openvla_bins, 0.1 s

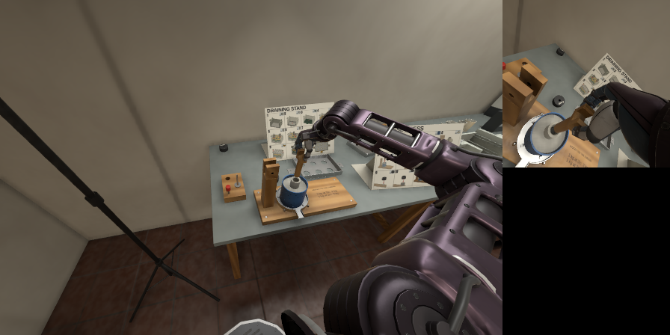R 178 -47 582, 0 74 67, -22 -65 73, 32, tips 13 16 104, 20 60 105, 6 60 105, -9 36 47, -18 35 43. Base. Head -30 42. Camera 637, 0 -74 -67

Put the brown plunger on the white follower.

128 129 129 128 128 128 54 128 128 128 128 128 128 128 128 128 128 128 128 128 128 128 128 128 128 128 128
